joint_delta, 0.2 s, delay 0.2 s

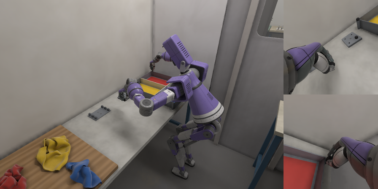R joints 126 53 -96 63 74 -55 33, 687 -422 896, 0 0 -100, 96 -29 0, 11, tips 15 33 124, 22 61 125, 4 58 126, -13 53 121. L joints 101 80 -59 119 69 -70 38, 503 323 931, -1 0 -100, -100 4 1, 11, tips 14 -33 124, 21 -60 125, 4 -59 126, -13 -54 122. Torso joints 329. Base. Camera -372 1278 1760, 50 -69 -52, -82 -57 -2

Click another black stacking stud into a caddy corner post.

R506499504499501491496489t501518493i499488496m501493497r500500500 L500500500500500500500489t502482494i499513495m500506497r500500500 B500500500
